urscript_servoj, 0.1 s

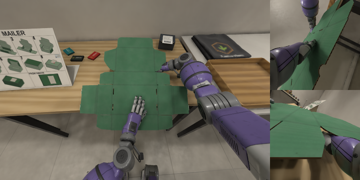R joints 75 16 -21 45 80 -72 -81, 629 -113 767, 9 30 -95, 29 90 31, 30, tips 56 104 74, 27 143 97, 4 153 102, -18 145 98. L joints 6 13 -43 113 -80 -38 49, 374 16 738, 69 21 -69, -69 47 -55, 30, tips 56 -104 74, 27 -143 96, 5 -153 102, -18 -145 98. Torso joints 393. Base. Head 0 55. Camera 170 0 1261, 57 0 -82, 0 -100 0
servoj([1.3041, 0.2799, -0.3581, 0.7815, 1.3912, -1.2492, -1.4062]) # right
rq_move(176) # right
set_thumb([0.056, 0.104, 0.074]) # right
set_index([0.027, 0.143, 0.097]) # right
set_middle([0.004, 0.153, 0.102]) # right
set_ring([-0.018, 0.145, 0.098]) # right
servoj([0.0969, 0.2201, -0.7525, 1.9775, -1.3884, -0.6719, 0.8520]) # left
rq_move(176) # left
set_thumb([0.056, -0.104, 0.074]) # left
set_index([0.027, -0.143, 0.096]) # left
set_middle([0.005, -0.153, 0.102]) # left
set_ring([-0.018, -0.145, 0.098]) # left
set_torso([0.393])
set_base([0.000, 0.000, 0.0000])
set_head([0.0003, 0.9592])

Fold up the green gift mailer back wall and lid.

servoj([1.3044, 0.2797, -0.3584, 0.7828, 1.3907, -1.2492, -1.4045]) # right
servoj([0.1070, 0.2104, -0.7461, 2.0868, -1.0263, -0.7645, 0.5224]) # left
rq_move(169) # left
set_thumb([0.061, -0.100, 0.076]) # left
set_index([0.027, -0.143, 0.097]) # left
set_base([0.000, 0.000, 0.0001])
set_head([0.0030, 0.9571])
